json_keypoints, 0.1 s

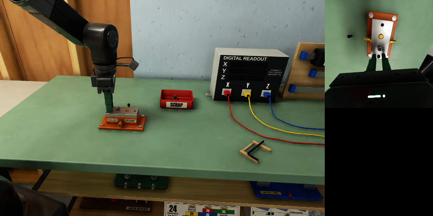R 455 -74 67, 0 1 -100, -88 -48 -1, 16. Camera -69 -455 415, 82 30 -49, 35 -94 2
{"arm": {"points": [454.7, -76.1, 187.0, 470.7, -66.0, 67.2, 439.4, -83.0, 66.9]}}

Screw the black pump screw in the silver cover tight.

{"arm": {"points": [454.9, -76.7, 187.6, 469.6, -67.3, 67.7, 441.0, -82.9, 67.4]}}
